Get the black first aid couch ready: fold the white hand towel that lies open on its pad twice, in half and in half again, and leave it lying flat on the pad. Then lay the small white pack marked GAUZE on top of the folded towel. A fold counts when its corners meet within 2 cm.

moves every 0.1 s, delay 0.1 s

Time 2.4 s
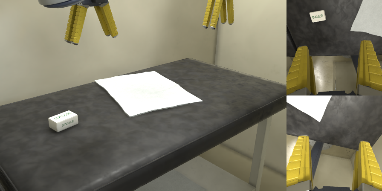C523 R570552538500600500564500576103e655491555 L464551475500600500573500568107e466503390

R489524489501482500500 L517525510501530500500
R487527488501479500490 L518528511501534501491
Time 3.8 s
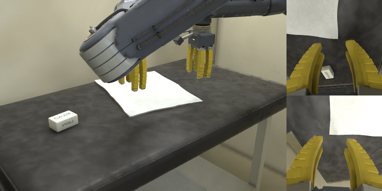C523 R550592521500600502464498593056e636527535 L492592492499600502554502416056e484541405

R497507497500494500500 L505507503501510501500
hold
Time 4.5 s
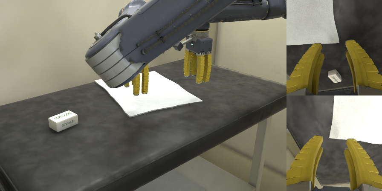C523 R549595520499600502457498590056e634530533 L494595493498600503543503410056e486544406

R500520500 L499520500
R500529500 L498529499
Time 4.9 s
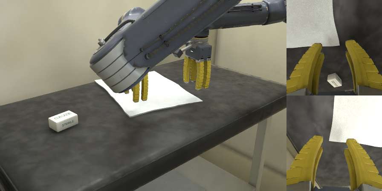C523 R549603520500600502457498590056e634534530 L493603493499600503543503410056e489548405

R500528500501500501500 L500528500
R500521500501500501488 L500522499500500500488
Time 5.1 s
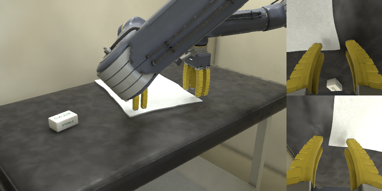C523 R549610520500600502457498590056e634538527 L493610493499600502543503410056e493551405

R500515500 L500515500
R500512500500500500478 L501512500501500501478
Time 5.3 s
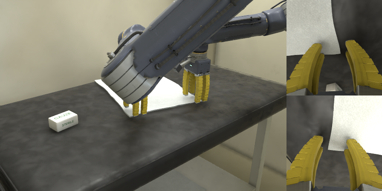C523 R549615520499600503457497590056e634540525 L493615492499600502543502410056e494553405

R500508501 L500508501
R499504502500500500475 L498504503500500500467
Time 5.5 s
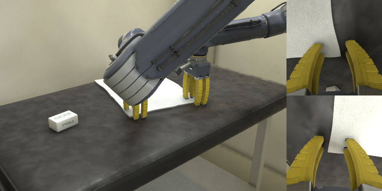C523 R549617520499600503457497590049e634541524 L493617493499600503543503410056e495554405

R498504503 L497504505
R498503503499500500490 L498504504499500500473
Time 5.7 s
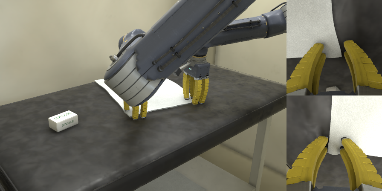C523 R549617521499600503457496590027e634541524 L493617494498600503543504410041e496554405

R498503503499500500490 L499503502
R498503504499500500490 L498502503499500500492
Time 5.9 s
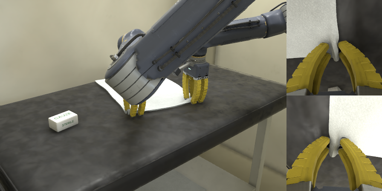C523 R548618522499600503457496590020e633541524 L492618495498600503543504410016e496554407

R498502504500500500491 L498502504500500500492
R498502504500500500494 L498502505
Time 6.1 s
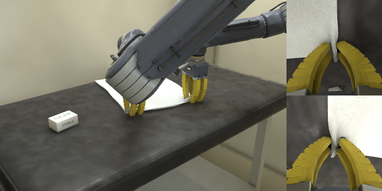C523 R548618523499600503457497590012e633541524 L492618495498600503543503410010e496554408

R498502504 L497501505500500500497
R497502505 L497501506
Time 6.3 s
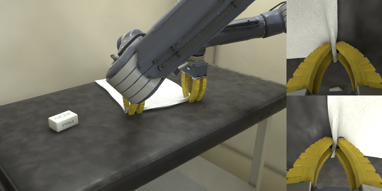C523 R547618524499600504457496590005e632541524 L492618496498600503543504410007e496554408

R498501505 L498501504
R499501503500500500497
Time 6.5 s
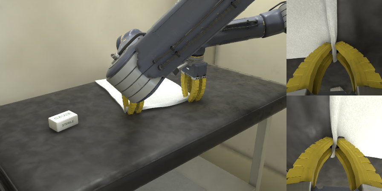C523 R547618525499600503457497590005e632540524 L491618497498600503543503410004e496554410

L499501501
L499501501500500500506
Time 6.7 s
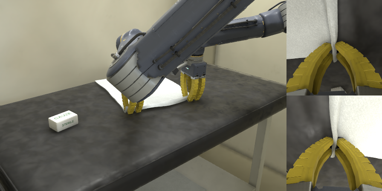C523 R547618525499600503457497590004e631540524 L491618498498600503543503410004e496554410

hold
R501497499 L501497498
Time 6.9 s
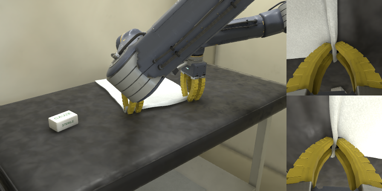C523 R547618525499600503457497590003e631540524 L491618498498600503543503410004e496554410

R503491496500500500509 L503491495
R506484490 L505484489
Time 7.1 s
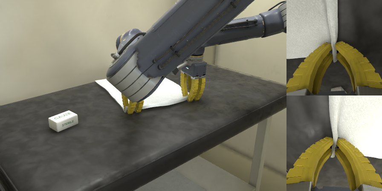C523 R547618525499600503457496590003e632540524 L491618498498600503543503410005e496554410

R508479484499500499490 L507479484499500499500e492494485
R511476476499500499497 L511476477
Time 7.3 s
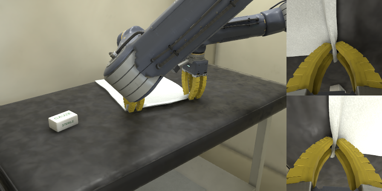C523 R548614523498600504457496590006e633539525 L492614496498600503543504410005e495553407

R515474469499500499500 L515474470
R519474463 L518474463
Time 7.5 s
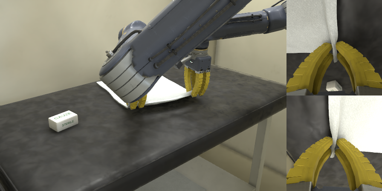C523 R550609518498600503457497590005e635538528 L494610491499600503543503410005e493551403

R521475459498500499506 L520475459498500499500
R522478456498500498509 L521478456e486481466
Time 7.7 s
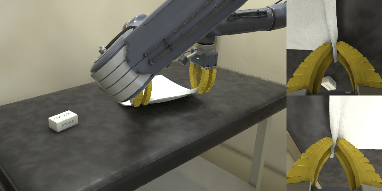C523 R554604511498600503457496590003e638537530 L498604484498600503543504410005e489548396

R523481454 L522481454e489481465
R523484453499500498506 L523485453498500498500e490480465
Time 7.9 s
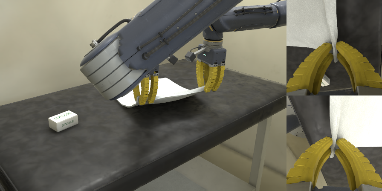C523 R558599502498600502457497590005e639536532 L502599475498600502543503410005e486544389

R523486453 L523486454e491479466
R521487457498500499500 L521487458e492479469
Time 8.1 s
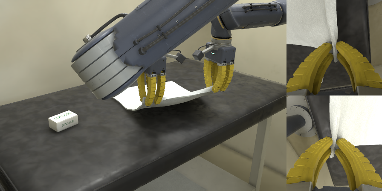C523 R563596492499600502457498590005e639535532 L507596465499600502543502410005e484540381

R518488463 L517488464e493481475
R511488478 L510488479
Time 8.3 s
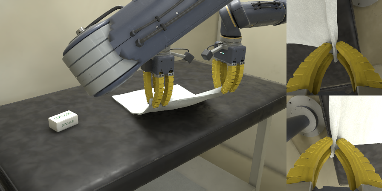C523 R568593483499600501457498590005e638534532 L512593456499600501543502410005e483536374

R503487494 L502487495
R493487513e498489506 L493487513
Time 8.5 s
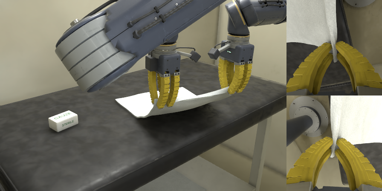C523 R570590477499600501457499590005e637533532 L514590450499600501543501410005e481532370

R486486528e501488508 L486487528
R481488540e503488509 L481488539499500500500
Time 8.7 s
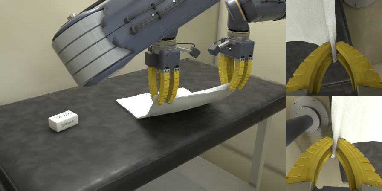C523 R569587479500600500457499590005e636530534 L513587452500600501543501410005e480531372

R478490545e503490508 L479490545
R478493546500500500500e502492505 L478492546
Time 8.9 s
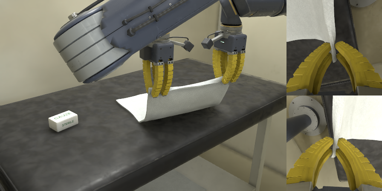C523 R566585487500600500457500590005e637527536 L509585460500600500543500410005e479532380

R479495544e500494504 L479495545
R483497536e499496502 L483497536
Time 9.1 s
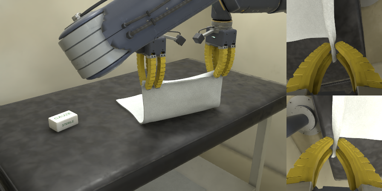C523 R561583497501600499457501590005e637526537 L505583470500600499543499410005e479533389

R488498526e499498500 L488499526
R493500514 L493499514
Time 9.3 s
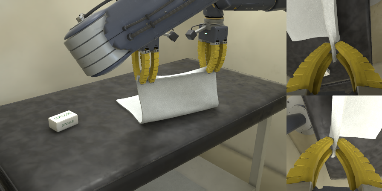C523 R557582505501600499457501590005e637524537 L501582478501600499543499410005e479535396

L497500506
R499500501 L499500501
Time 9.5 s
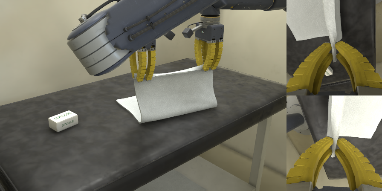C523 R555582509500600500457501590005e636524537 L499582482500600500543500410005e480535399

hold
hold
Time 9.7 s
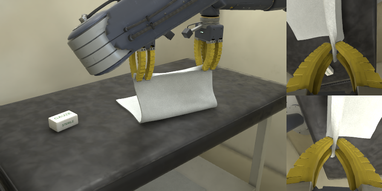C523 R555582509500600500457500590005e636524537 L499582482500600500543500410005e480535399

hold
hold
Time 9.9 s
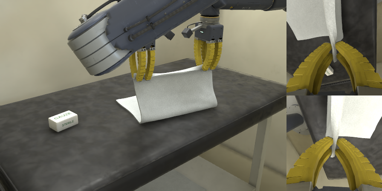C523 R555582509500600500457500590005e636524537 L499582482500600500543500410005e480535399

hold
hold
R499504505 L499504505
